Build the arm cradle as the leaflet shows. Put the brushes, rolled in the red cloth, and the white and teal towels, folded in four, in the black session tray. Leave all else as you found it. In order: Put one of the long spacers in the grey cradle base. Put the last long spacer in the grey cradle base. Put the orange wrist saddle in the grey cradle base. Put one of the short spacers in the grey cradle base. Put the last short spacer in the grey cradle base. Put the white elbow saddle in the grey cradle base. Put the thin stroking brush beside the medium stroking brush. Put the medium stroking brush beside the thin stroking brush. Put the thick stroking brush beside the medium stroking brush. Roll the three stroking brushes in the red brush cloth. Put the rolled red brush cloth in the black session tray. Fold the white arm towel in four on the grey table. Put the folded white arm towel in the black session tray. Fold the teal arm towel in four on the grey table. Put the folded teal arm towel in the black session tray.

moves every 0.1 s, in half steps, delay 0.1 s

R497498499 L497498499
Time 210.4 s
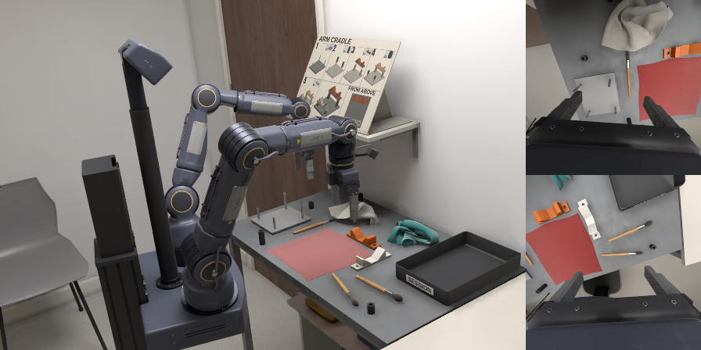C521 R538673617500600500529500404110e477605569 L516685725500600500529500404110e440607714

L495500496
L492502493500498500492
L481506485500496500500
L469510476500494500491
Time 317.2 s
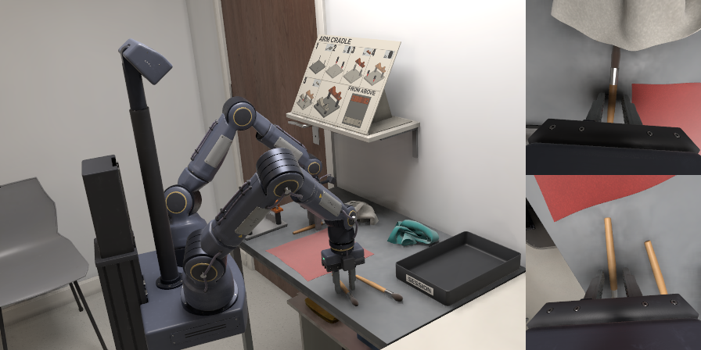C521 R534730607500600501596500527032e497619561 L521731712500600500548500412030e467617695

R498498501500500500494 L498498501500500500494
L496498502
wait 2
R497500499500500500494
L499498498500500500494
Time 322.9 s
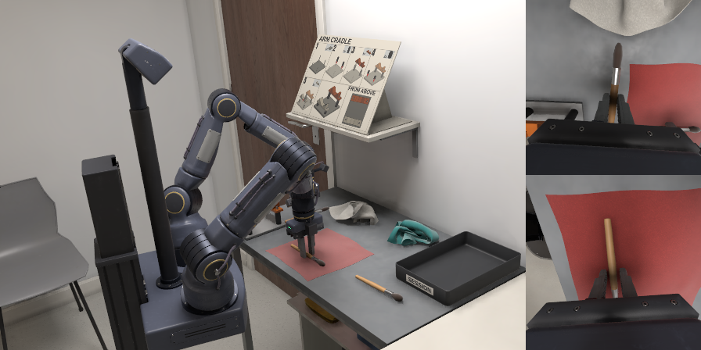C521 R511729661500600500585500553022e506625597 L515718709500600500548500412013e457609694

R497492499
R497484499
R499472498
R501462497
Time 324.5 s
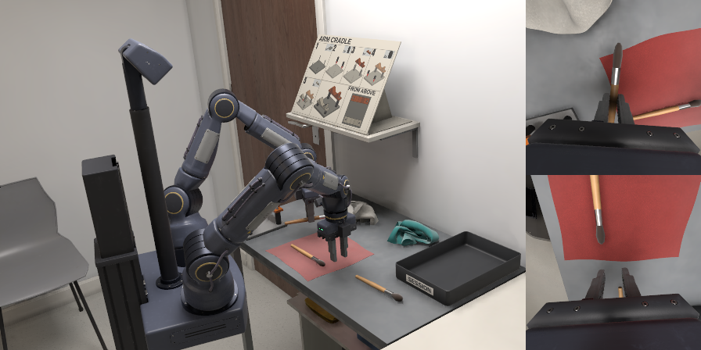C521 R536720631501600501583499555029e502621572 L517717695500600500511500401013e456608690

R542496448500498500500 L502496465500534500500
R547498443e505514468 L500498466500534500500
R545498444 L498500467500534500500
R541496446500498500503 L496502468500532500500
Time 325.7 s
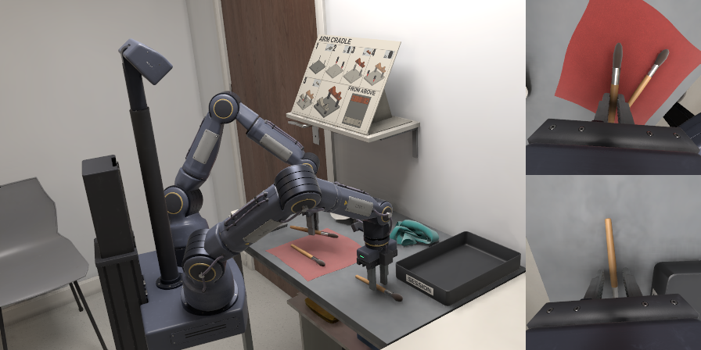C521 R558729604500600501582500557032e507630560 L518718673500600500438500422013e459609688

R498504501 L498502471500532500500
L497504470500532500500
L497506470499532498500
L498510471499528498500
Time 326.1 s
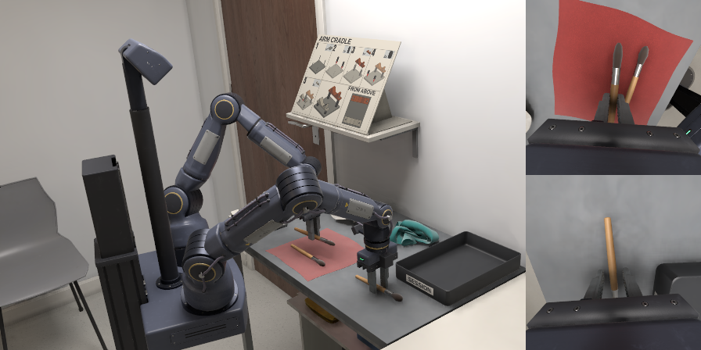C521 R558730605500600501582499557032e507631560 L518719667500600500420500440013e460610687

L499524485500518500500
L501536493500508500500
L499536498
L498528501
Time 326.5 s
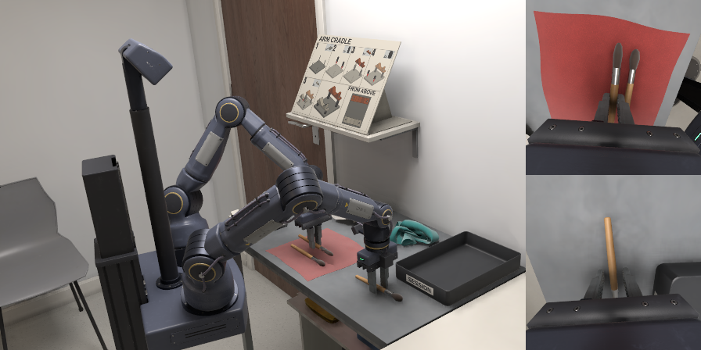C521 R558730605500600501582499557032e507631560 L518726664500600500415500447013e465613685

L498520501
L497512499
L496504500
hold
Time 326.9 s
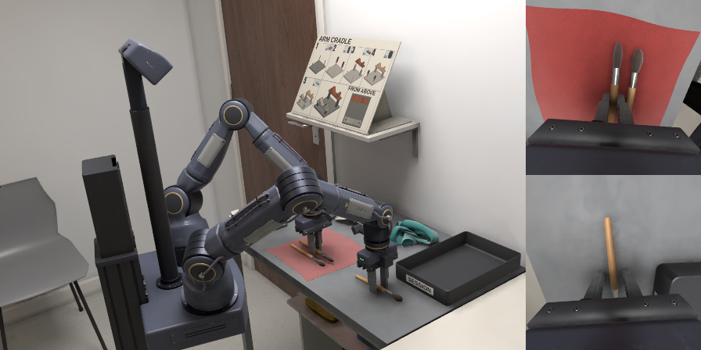C521 R558730605500600501582499557032e507630560 L518729664500600500415500447013e466614685

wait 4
L499500503
hold
hold
hold
R498498501500498500494 L498500501500500500514
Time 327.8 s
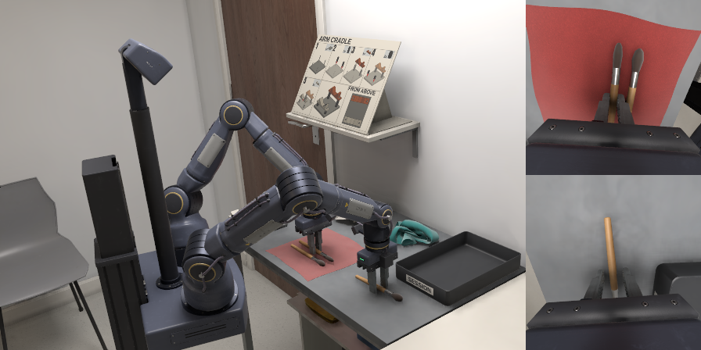C521 R558730605500600501582499557032e507631560 L518729664500600500415500447013e466614685

L496502502500500500505
hold
hold
R498500501499500498494 L498498501500500500494
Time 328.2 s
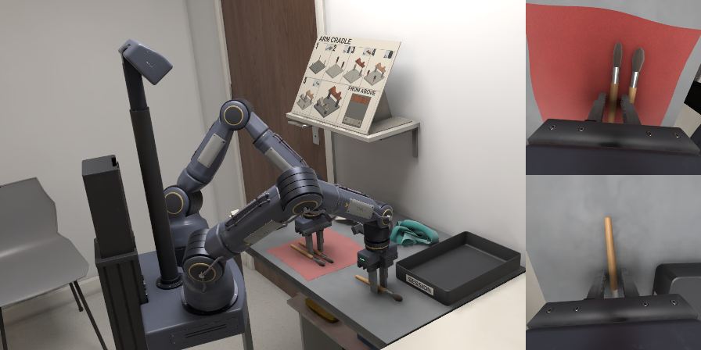C521 R558730605500600501582499558026e507631560 L518730664500600500415500447027e467614685

hold
R498498501500500500494
hold
R498498501500500500495 L498498501500500500497
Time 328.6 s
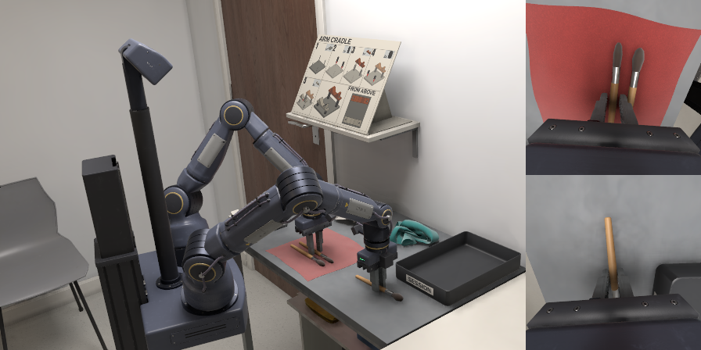C521 R558730605500600501582499558014e507631560 L518729664500600500415500447021e467614685

hold
R498498501500500500495
L498500501499500498507
hold
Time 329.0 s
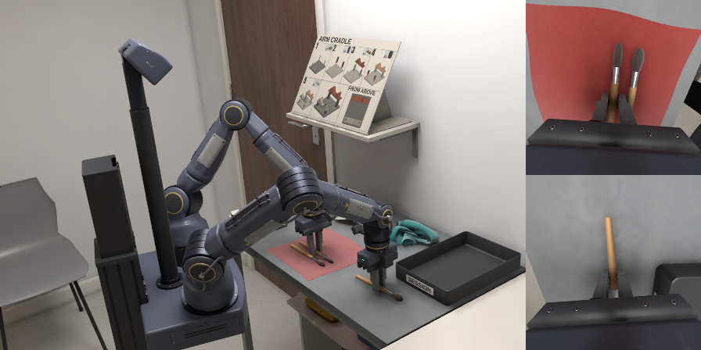C521 R558730605500600501582499558013e507631560 L518729664500600500415500447018e467614685

hold
R497492499 L497494499
R497486499 L497486499
R498474501 L497476499
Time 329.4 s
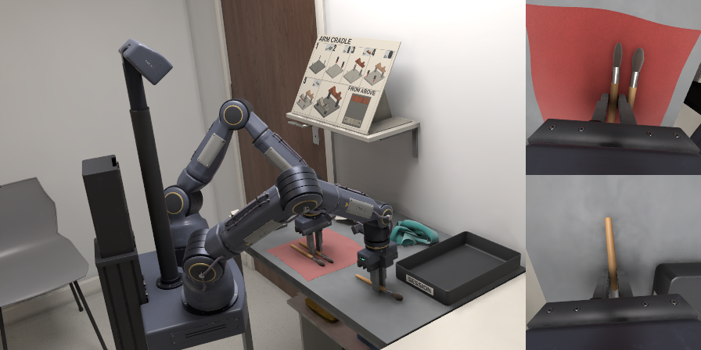C521 R558729604500600501582499558013e506630560 L518728664500600500415500447018e466614685

R498466501 L496466500500500500505
R494462506 L488460504
R487462514 L479462507
R478472526498502501500 L464472517
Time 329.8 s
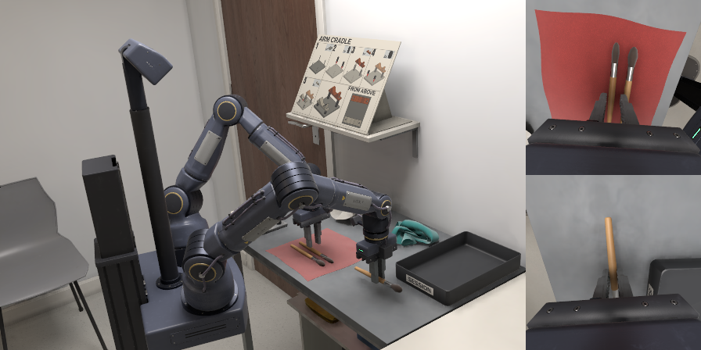C521 R557721606500600501582499558013e503626560 L515721665500600500415500447023e460610687

R470486537 L450480525500500500505
R465494544500502500500 L444486530
R462496548 L442490531500500500504
R463494545500502500500 L442492531
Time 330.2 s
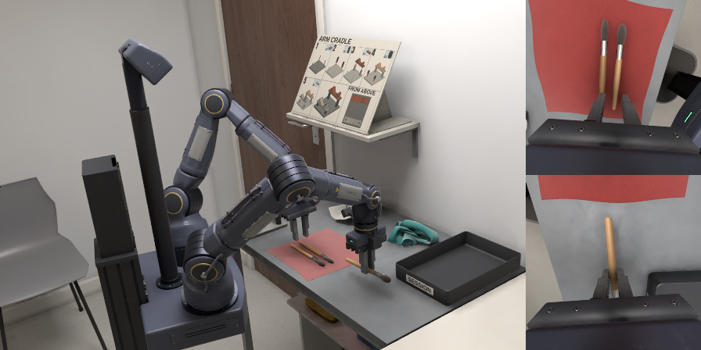C521 R550719615500600500583500556013e502624564 L504717671501600500415500447032e450605692

R463494545e501496515 L442492531501500502504
R461494546500502500500 L444492530
R462496548 L444492528500500500504
R463494549502502499500 L445492529
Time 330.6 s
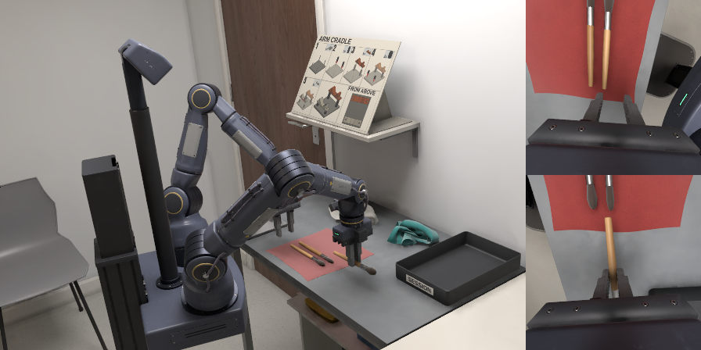C521 R542719625500600500583500555013e502622568 L492716677501600500415500447040e439602697

R463494549 L448492530500500500503
R465496549500502500500 L456494524
R465498549 L465494519
R464498547 L475496513
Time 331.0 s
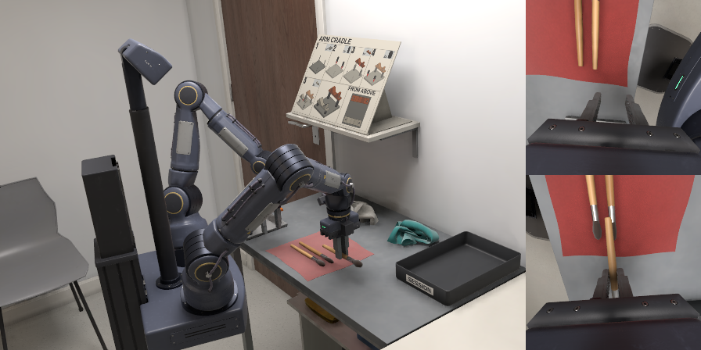C521 R534718636500600500584500554013e503621575 L482714683501600499415500447043e429600702

R465498544500502500500 L486498508
R463500545
R465502544
R467504548 L497498499
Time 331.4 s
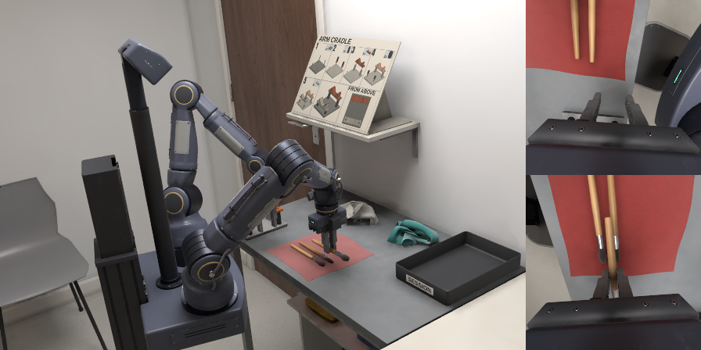C521 R526718646500600500585500553013e503621582 L481714684500600500415500447043e428600702

R468508549
R466508546
R462506543
R463508541
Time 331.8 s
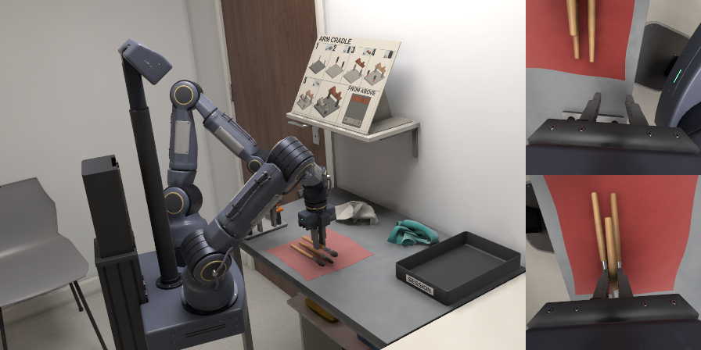C521 R519720657500600500585500553013e504622590 L480714684500600500415500447043e428600702

R467512536
R477518528e509514525
R485522519
R492518511
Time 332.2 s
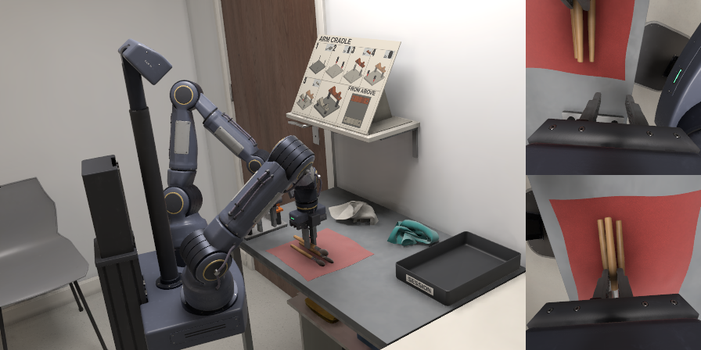C521 R514724663500600500585500553013e505625597 L480714684500600500415500447043e428600702

R495510507
R497504504
hold
hold
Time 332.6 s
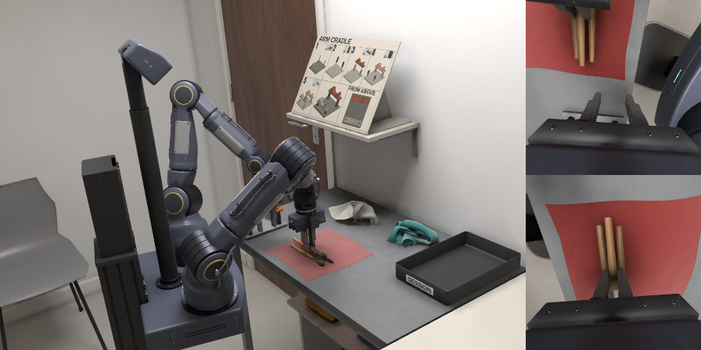C521 R513726664500600500585500553013e506625598 L480714684500600500415500447043e428600702

hold
hold
L499500498
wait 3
R497502499
hold
R497502499
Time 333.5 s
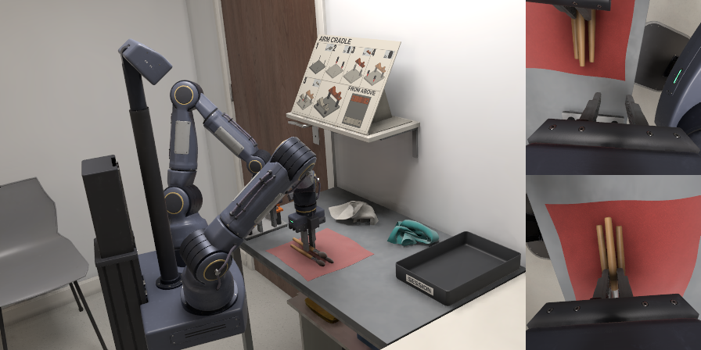C521 R513726664500600500585500553013e506625598 L480714684500600500415500447043e428600702

R499502498500500500514
R499502498500500500507
hold
hold
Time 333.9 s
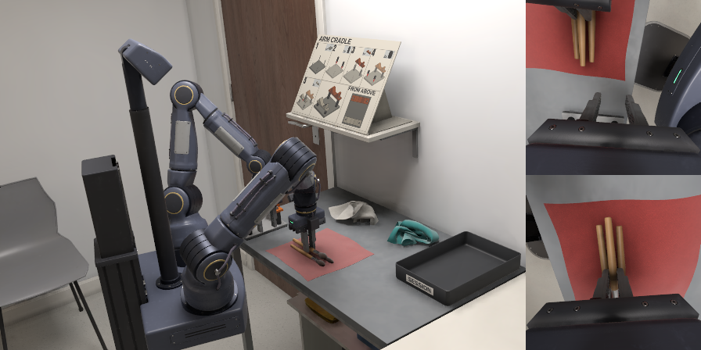C521 R513727664500600500585500553017e506626599 L480714684500600500415500447043e428600702

hold
hold
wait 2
R500494500
R500488500
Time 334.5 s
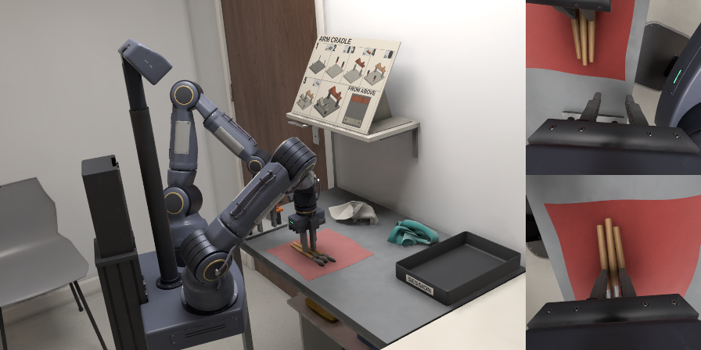C521 R513726664500600500585500553020e506626599 L480714684500600500415500447043e428600702

R498480496
R498476492500500500506
R497478481 L500500496
R495484469 L502502495500500500503
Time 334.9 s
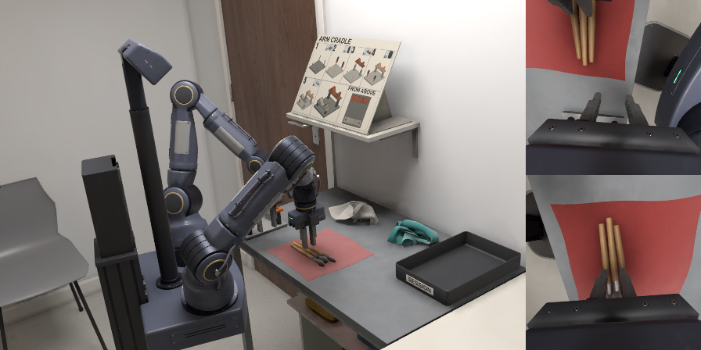C521 R513722662500600500585500553020e504623596 L480714684500600500415500447043e428600702

R492490459 L505506488
R490498451500500500508 L507510483500500500497
R489500447 L510514476
R491500446500500500503 L511518474
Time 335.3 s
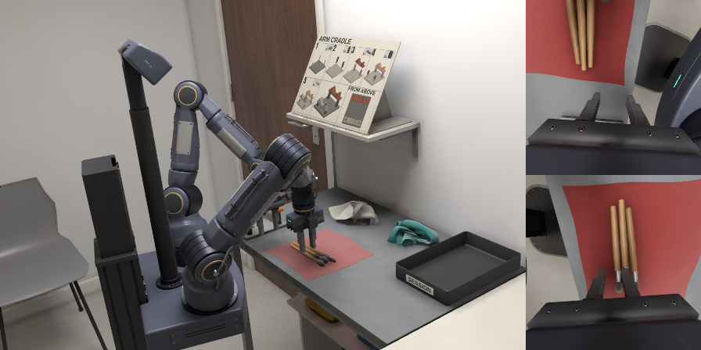C521 R511721652500600500585500553028e501619587 L482717681500600500415500447046e433600700

R491502446 L513522470
R491502446 L516524466500500500495e544506467
R491504450 L516522466
R491506457 L512520471
